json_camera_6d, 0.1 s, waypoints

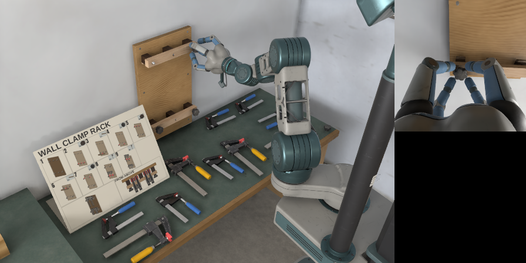R 1 -311 1553, -66 -46 60, -56 -23 -79, 37, tips 0 -28 157, 28 0 158, 0 28 157, -28 0 158. Base. Camera 1119, 0 -79 -61
{"arm": {"position": [0.001, -0.311, 1.553], "rotation": [-0.504, 0.857, 0.109, -0.562, -0.230, -0.794], "gripper": 0.037, "thumb": [0.000, -0.028, 0.157], "index": [0.028, 0.000, 0.158], "middle": [0.000, 0.028, 0.157], "ring": [-0.028, 0.000, 0.158]}, "base": [0.000, 0.000, 0.000]}

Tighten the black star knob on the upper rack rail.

{"arm": {"position": [0.001, -0.311, 1.552], "rotation": [0.095, 0.732, 0.675, -0.748, 0.500, -0.436], "gripper": 0.037, "thumb": [0.000, -0.027, 0.157], "index": [0.028, 0.000, 0.157], "middle": [0.000, 0.028, 0.158], "ring": [-0.028, 0.000, 0.158]}, "base": [0.000, 0.000, 0.000]}
